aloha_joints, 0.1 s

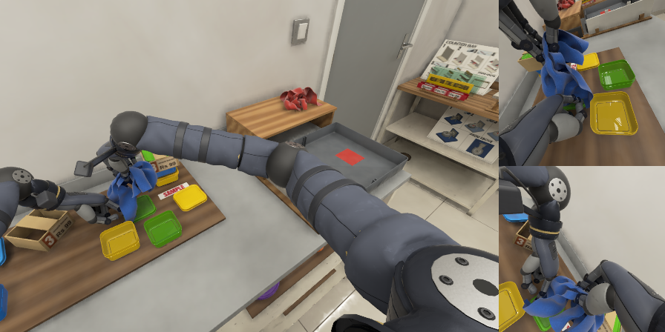R joints 74 20 -67 81 44 -69 30, 680 -31 151, 17 -5 -98, 89 43 13, 0, tips 17 38 125, 22 54 127, 1 51 127, -12 47 122, -27 49 109. L joints 69 10 -56 39 84 -79 -41, 644 65 32, -29 2 -96, -40 91 14, 0, tips 33 -78 95, 29 -109 122, 5 -40 64, -10 -37 59, -22 -38 55. Torso joints 661. Base. Head -34 40. Camera 119 -48 563, 63 -43 -64, -56 -83 0
[1.206, 0.170, -0.980, 0.677, 1.461, -1.383, -0.710, 0.00, 0.033, -0.078, 0.095, 0.029, -0.109, 0.122, 0.005, -0.040, 0.064, -0.010, -0.037, 0.059, -0.022, -0.038, 0.055, 1.286, 0.345, -1.166, 1.416, 0.765, -1.196, 0.527, 0.00, 0.017, 0.038, 0.125, 0.022, 0.054, 0.127, 0.001, 0.051, 0.127, -0.012, 0.047, 0.122, -0.027, 0.049, 0.109, 0.661, 0.000, 0.000, 0.000, -0.599, 0.698]

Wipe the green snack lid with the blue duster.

[1.210, 0.157, -0.995, 0.646, 1.446, -1.387, -0.712, 0.00, 0.033, -0.078, 0.095, 0.024, -0.100, 0.124, 0.005, -0.040, 0.065, -0.010, -0.037, 0.059, -0.022, -0.038, 0.055, 1.218, 0.338, -1.185, 1.382, 0.709, -1.119, 0.532, 0.00, 0.021, 0.078, 0.102, 0.017, 0.025, 0.112, 0.005, 0.038, 0.119, -0.012, 0.047, 0.122, -0.027, 0.049, 0.109, 0.661, 0.000, 0.000, -0.001, -0.599, 0.697]
